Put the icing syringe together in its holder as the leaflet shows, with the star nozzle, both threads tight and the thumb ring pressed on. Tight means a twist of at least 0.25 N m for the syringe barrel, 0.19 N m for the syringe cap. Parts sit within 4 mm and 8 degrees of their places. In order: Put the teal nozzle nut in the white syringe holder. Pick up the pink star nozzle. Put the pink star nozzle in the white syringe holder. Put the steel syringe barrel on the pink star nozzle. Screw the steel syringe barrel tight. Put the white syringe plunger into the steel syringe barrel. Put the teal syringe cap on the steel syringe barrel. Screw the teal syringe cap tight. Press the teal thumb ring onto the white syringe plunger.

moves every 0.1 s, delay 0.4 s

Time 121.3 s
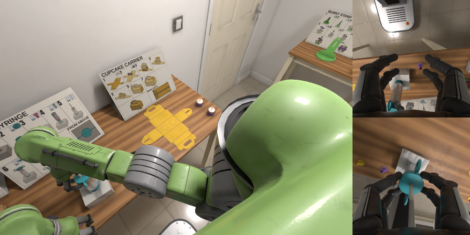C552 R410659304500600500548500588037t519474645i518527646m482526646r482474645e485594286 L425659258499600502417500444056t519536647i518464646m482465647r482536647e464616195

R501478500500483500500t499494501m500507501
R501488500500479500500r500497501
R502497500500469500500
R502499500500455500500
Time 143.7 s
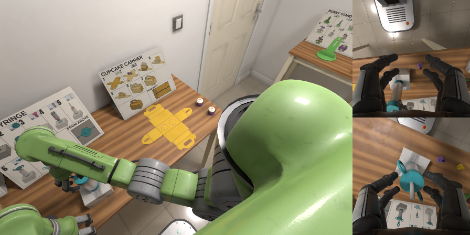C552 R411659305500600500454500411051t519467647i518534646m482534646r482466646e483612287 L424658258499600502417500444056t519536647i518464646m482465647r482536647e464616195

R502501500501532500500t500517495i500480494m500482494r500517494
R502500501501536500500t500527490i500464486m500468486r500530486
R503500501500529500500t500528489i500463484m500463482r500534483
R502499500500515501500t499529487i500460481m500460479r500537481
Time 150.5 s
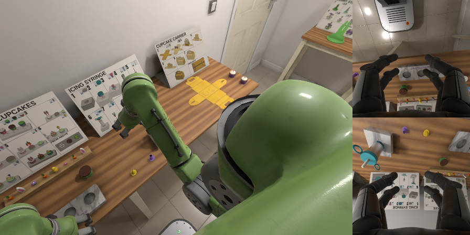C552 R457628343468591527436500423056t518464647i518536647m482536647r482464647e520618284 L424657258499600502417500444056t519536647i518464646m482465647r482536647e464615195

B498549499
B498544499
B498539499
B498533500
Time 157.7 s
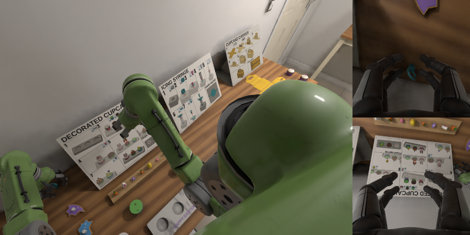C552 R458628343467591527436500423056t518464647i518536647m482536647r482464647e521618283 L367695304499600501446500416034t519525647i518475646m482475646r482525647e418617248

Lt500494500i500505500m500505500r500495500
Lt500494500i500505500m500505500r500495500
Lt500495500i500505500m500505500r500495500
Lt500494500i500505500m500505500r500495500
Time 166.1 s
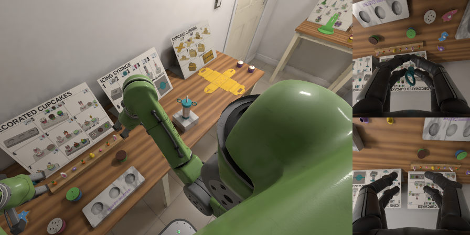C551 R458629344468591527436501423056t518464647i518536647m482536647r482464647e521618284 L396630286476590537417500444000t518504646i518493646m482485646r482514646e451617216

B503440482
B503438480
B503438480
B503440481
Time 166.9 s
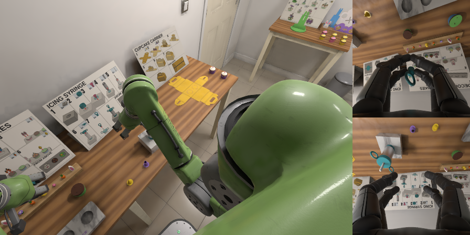C552 R457629343467591527436500423056t518464647i518536647m482536647r482464647e518618280 L396629285475590536417500444000t518504646i518493646m482485646r482514646e448617212

B501472491
B501483495
B501493497
hold
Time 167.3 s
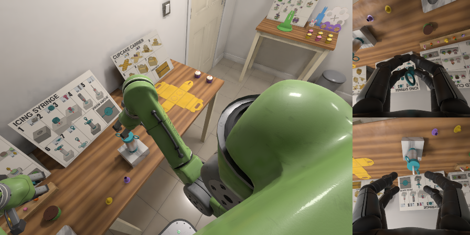C552 R457629343467591526436499423056t518464647i518536647m482536647r482464647e519618281 L395629285475590536417499444000t518504646i518493646m482485646r482514646e449617213

hold
hold
hold
hold
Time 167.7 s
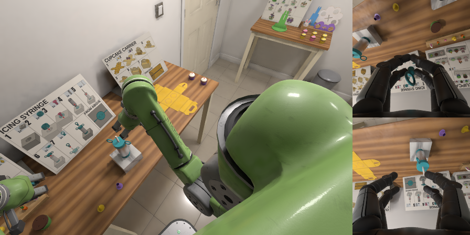C552 R456629343467591527436500423056t518464647i518536647m482536647r482464647e519618282 L395629285475590536417499444000t518504646i518493646m482485646r482514646e449617214

hold
hold
hold
R500500497 L500500500e501495498
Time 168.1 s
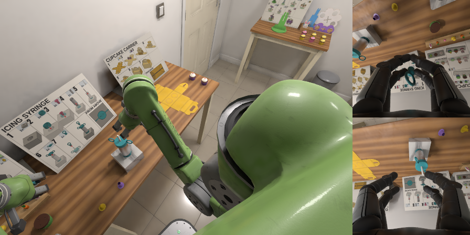C552 R457629343468591527436500423056t518464647i518536647m482536647r482464647e521618283 L396629286475590536417500444000t518504646i518493646m482485646r482514646e451617215

R504505493499500498500 L505500506499499499500e499494501
R510511487497500496500 L511501513497499498500e496497509
R518519478495500494500 L519503524496498497500e492497518
R523525472493500492500 L525505534494497496500e492494526
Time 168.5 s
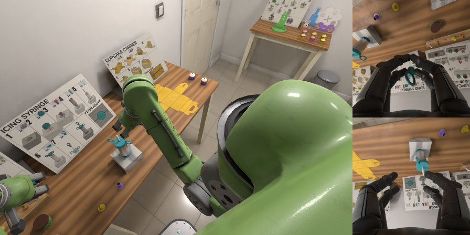C552 R457629343467591527436500423056t518464647i518536647m482536647r482464647e520618283 L396629285475590536417499444000t518504646i518493646m482485646r482514646e450617215

R526529468492500491500e512498488 L529504541493497495500e492490533
R527531466491500490500e508505492 L530505544493497495500e493487538
R529534465491500489500 L531506546493496494500e496484539
R529534465491499490500 L531506546494496494500
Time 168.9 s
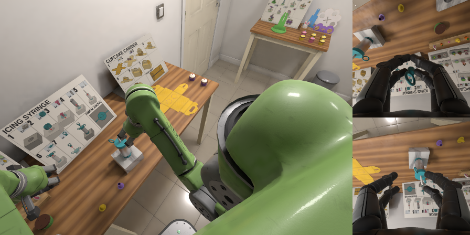C552 R461635338472593523436500423056t518464647i518536647m482536647r482464647e524620279 L400632291477592532418500443000t518504646i518493646m482485646r482514646e449616219

R528532466491499490500 L532505545494497494500
R524527469492500491500 L532506544494497494500
R518520477494500493500 L530506545494497493500
R511513486496500495500 L528507545494497493500
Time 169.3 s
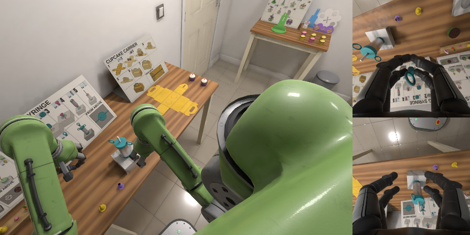C552 R474651322488599511436500423056t518464647i518536647m482536647r482464647e532623272 L414636311484597519422499438000t518504646i518493646m482485646r482514646e446612234

R505507493 L527506542495497494500
L526504536496497495500
R500499498499500500500 L520502525498497496500
L512500515500498497500
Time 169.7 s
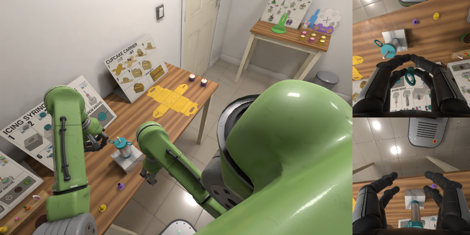C552 R483661311499600501437500423056t518464647i518536647m482536647r482464647e540622265 L426639330492599508425499434000t518504646i518493646m482485646r482514646e446602252

L505500506
L501499501501500499500
hold
R500500499
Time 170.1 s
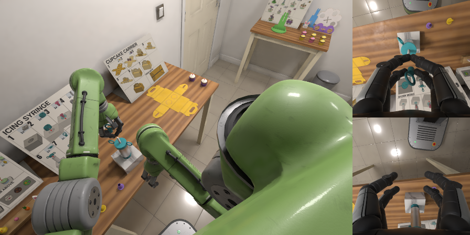C552 R484662310500600500437500423056t518464647i518536647m482536647r482464647e542622264 L436641343498600500428499431000t518504646i518493646m482485646r482514646e447593267

hold
hold
L500499498
hold
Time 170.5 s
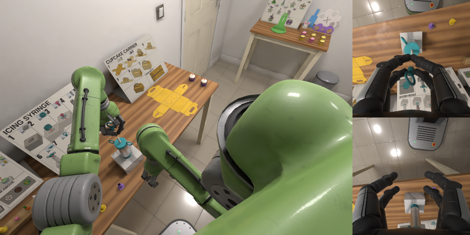C552 R484662310500600500437500423056t518464647i518536647m482536647r482464647e541622265 L437641345499600501428500431000t518504646i518493646m482485646r482514646e447592270

hold
hold
R499499498 L499499498
L498499498
hold
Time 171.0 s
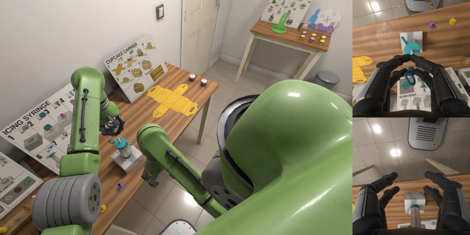C552 R484662310500600500437500423056t518464647i518536647m482536647r482464647e541622264 L437641345499600501428500431000t518504646i518493646m482485646r482514646e447592270

R500500498
hold
hold
L505502491501502500500
L510505485501504499500
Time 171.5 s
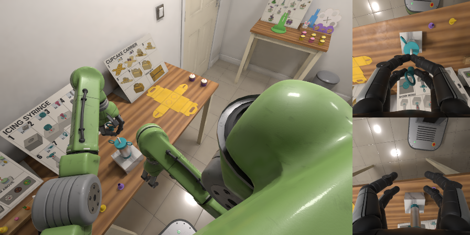C552 R484662310500600500437500423056t518464647i518536647m482536647r482464647e542622264 L436641345499600501428500431000t518504646i518493646m482485646r482514646e447592270

R500499498 L511507484501504499500
L509506487501503499500
L506507491500502499500
L503507496
L501508499
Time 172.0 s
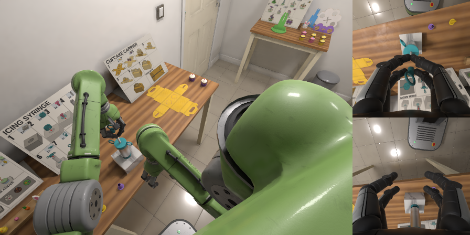C552 R484662310500600499437500423056t518464647i518536647m482536647r482464647e542622264 L438642342499600502426501433000t518504646i518493646m482485646r482514646e448594266

L501508499
L501506498
L501507498
hold
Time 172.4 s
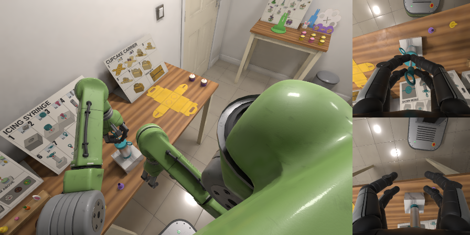C552 R484662310500600500437500423056t518464647i518536647m482536647r482464647e541622265 L441645339500600503424502435000t518504646i518493646m482485646r482514646e449598263

hold
hold
hold
hold
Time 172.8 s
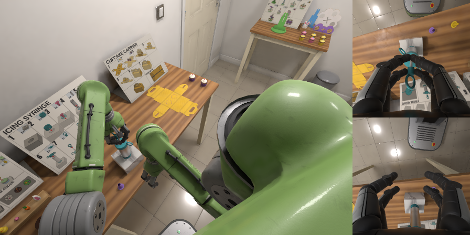C552 R484662310500600500437500423056t518464647i518536647m482536647r482464647e541622264 L441647339501600503424502435000t518504646i518493646m482486646r482514646e449599263

L500494498
L499488499
L494484505500498500500
L490484511499497501500
L489487513499496501500
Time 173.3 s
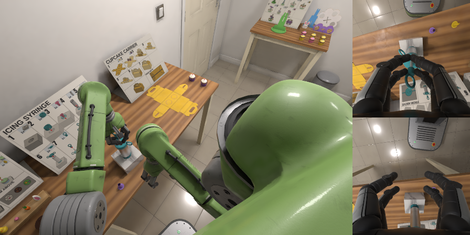C552 R484662310500600500437500423056t518464647i518536647m482536647r482464647e541622265 L441649339500600503424502435000t518504646i518493646m482486646r482514646e449599263

L490491510499497501500
L494495505500498501500
hold
hold
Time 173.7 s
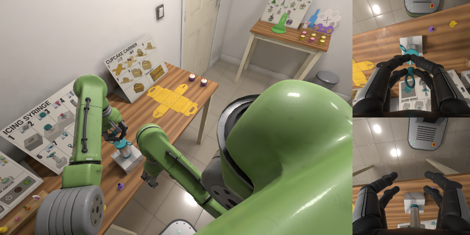C552 R484662310500600500437500423056t518464647i518536647m482536647r482464647e541622265 L439643342500600502425501433000t518504646i518493646m482486646r482513646e448595266

L500499497
hold
hold
hold
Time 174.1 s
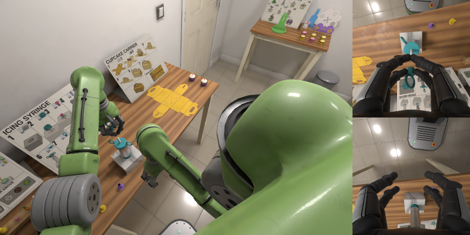C552 R484662309500600500437500423056t518464647i518536647m482536647r482464647e542622264 L437641344499600501428500431000t518504646i518493646m482486646r482513646e447591269

hold
hold
L504501494505501503500e505516489
L508504489510502507500e511530476
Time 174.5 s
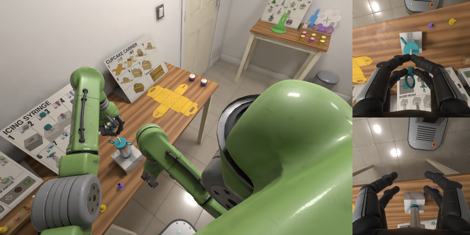C552 R484662310500600500437500423056t518464647i518536647m482536647r482464647e541622265 L436641345499600501428500431000t518504646i518493646m482486646r482513646e447592270

Re502489498 L513507484514503510500e516541464
L515506484517503511500
L511507486514503509500
L506509490509502507500
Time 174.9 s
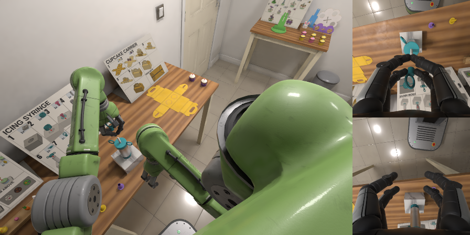C552 R484662310500600500437500423056t518464647i518536647m482536647r482464647e542622264 L436641344499600502427500431000t518504646i518493646m482486646r482513646e448594268

L502508496505501504500
L501510499
L500509500
L500508499
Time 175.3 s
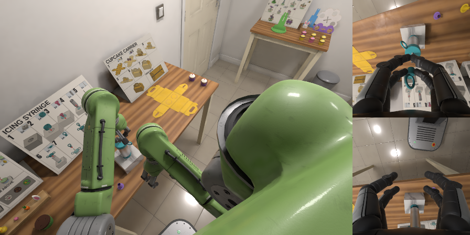C552 R484661310500600499437500423056t518464647i518536647m482536647r482464647e542618264 L441643340484596525424504435000t518504646i518493646m482486646r482513646e453609253

L500506498
L500506497
Lr500488495
hold
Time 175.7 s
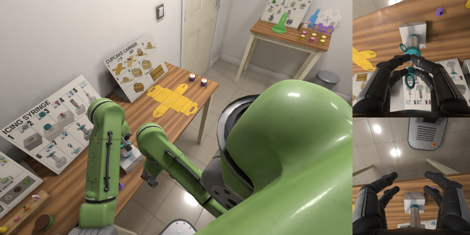C552 R484662310500600499437500423056t518464647i518536647m482536647r482464647e542618264 L442647339481594529423504436000t518504646i518493646m482486646r482513646e455613249

hold
hold
hold
hold
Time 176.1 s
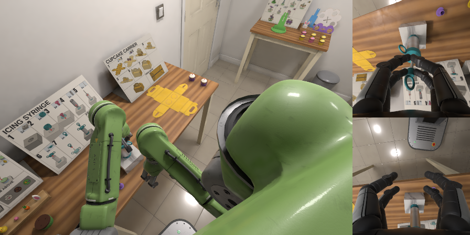C552 R484661310500600500437500423056t518464647i518536647m482536647r482464647e542618264 L442648339481594530423505436000t518504646i518493646m482486646r482513646e454614249

L500498498
L500493499498500499500
L497489503495499496500
L493486508491498493500
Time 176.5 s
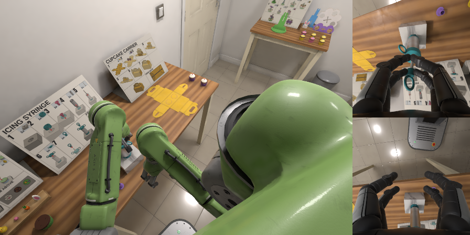C552 R484662310500600500437500423056t518464647i518536647m482536647r482464647e542618264 L442649339481594530423505436000t518504646i518493646m482486646r482512645e455614249

L490485513486497491500
L488486514484496489500
L489487512486497490500
L492490508490498493500
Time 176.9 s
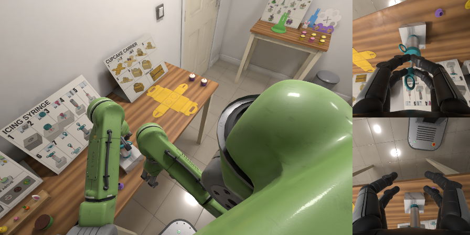C552 R484661310500600500437500423056t518464647i518536647m482536647r482464647e542618264 L441646340483595527424504435000t518504646i518493646m482486646r482512646e454612251

L496494502495499497500
L499497498
hold
hold
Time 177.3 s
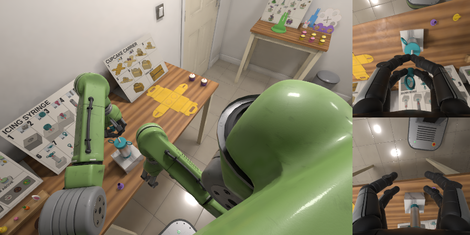C552 R484661310500600500437500423056t518464647i518536647m482536647r482464647e542618264 L438641344496600506427501432000t518504646i518493646m482486646r482512646e448595266

hold
hold
hold
hold
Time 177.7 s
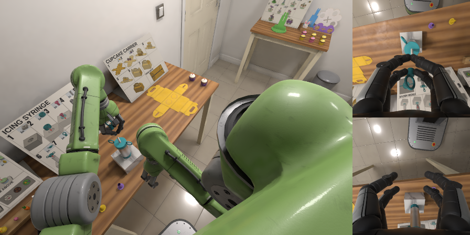C552 R484661309500600500437500423056t518464647i518536647m482536647r482464647e542618264 L437640345498600501428500431000t518504646i518493646m482486646r482512646e447591270

hold
L504502493505501503500
L508506488510502507500
L512509481515503511500
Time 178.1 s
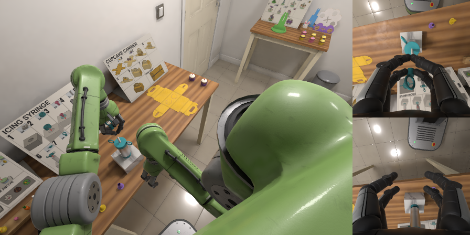C552 R484662310500600499437500423056t518464647i518536647m482536647r482464647e542618264 L437640345498600501428500431000t518504646i518493646m482486646r482512646e447591270

L513508479518503513500
L512508481515503512500
L509508488511502509500
L504508495506501505500
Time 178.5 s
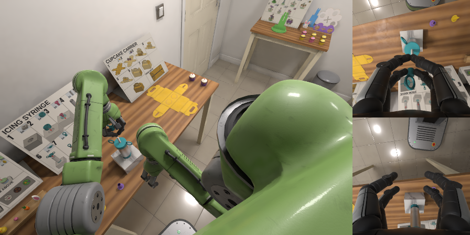C552 R484662309500600499437500423056t518464647i518536647m482536647r482464647e542618263 L438641343494599508427501432000t518504646i518493646m482486646r482512646e449597264

L500510499
L500509500
L500509499500500500500
L501507498
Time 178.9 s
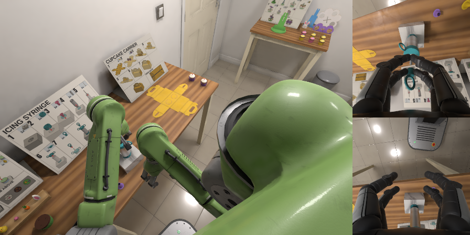C552 R484661310500600500437500423056t518464647i518536647m482536647r482464647e542618265 L442644338479593529424503435000t518504646i518493646m482486646r482512646e455612249

L501505498
L501503498
hold
L500500499
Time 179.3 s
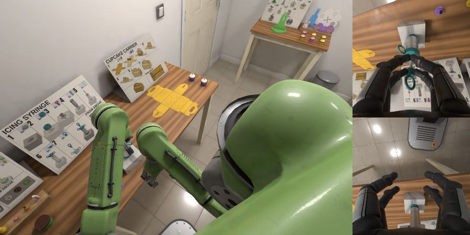C552 R484662310500600499437500423056t518464647i518536647m482536647r482464647e542618264 L442648338477592531424503436000t518504646i518493646m482486646r482512646e456615246

hold
hold
hold
L500501498t500490495i500515493m500514494r500486494
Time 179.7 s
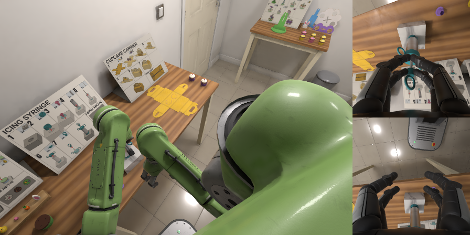C552 R484661310500600500437500423056t518464647i518536647m482536647r482464647e542618264 L442650338477592531423503436000t518504646i518493646m482486646r482512646e456615246

L500502498t500488494i500518491m500518493r500483493
L500504499m500518492r500482492
L501504499
hold
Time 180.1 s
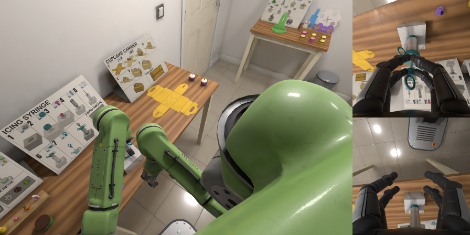C552 R484662310500600500437500423056t518464647i518536647m482536647r482464647e542618264 L442650338477592531424503436000t518504646i518493646m482486646r482512646e456615245

Li500518490
hold
hold
L500496498t500488493
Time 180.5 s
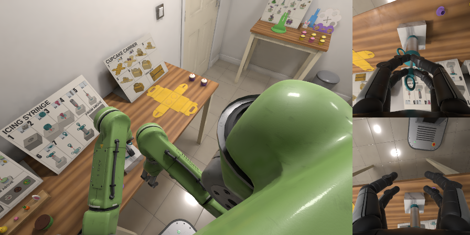C552 R484661310500600500437500423056t518464647i518536647m482536647r482464647e542618264 L442651338477592532424503436000t518503646i518493646m482487645r482512645e456616246

L500491498
L500486499
L500485499t500488494i500518491
L500485499
L500488499
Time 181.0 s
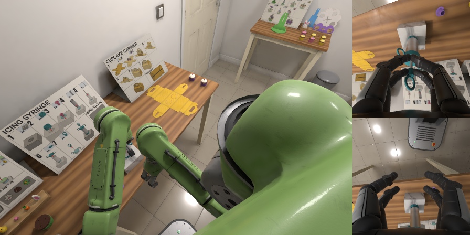C552 R484661310500600500437500423056t518464647i518536647m482536647r482464647e542618264 L442651338477592531424503436000t518503646i518493646m482487646r482512645e456616245

L500492499
hold
hold
hold
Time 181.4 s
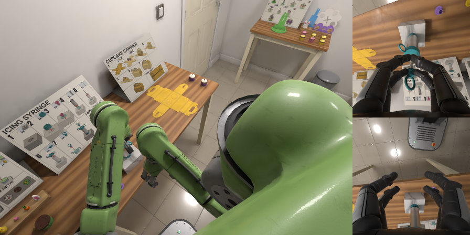C552 R484661310500600500437500423056t518464647i518536647m482536647r482464647e542618264 L442645338477592531424503436000t518504646i518493646m482487646r482512645e456614246

hold
hold
L501499499
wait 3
L500505498
L499511498
L499513498
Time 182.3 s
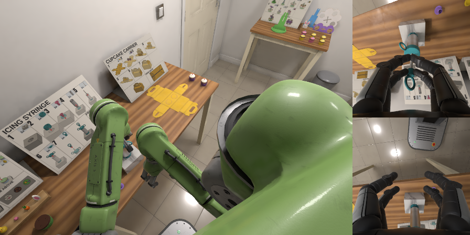C552 R484661310500600500437500423056t518464647i518536647m482536647r482464647e542618264 L442644338477592531424503436000t518504646i518493646m482487646r482512645e456613247

L500511498
L501509498
L501507498
L500505498
L500504498
